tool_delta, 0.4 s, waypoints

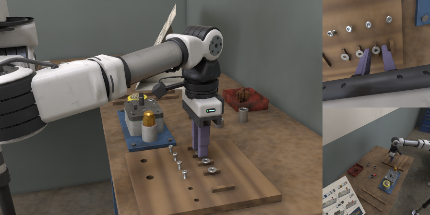R 72 346 651, 0 100 0, -23 0 97, 25. Base. Camera 383, -1 36 93, 100 3 0

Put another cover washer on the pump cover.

R502500502
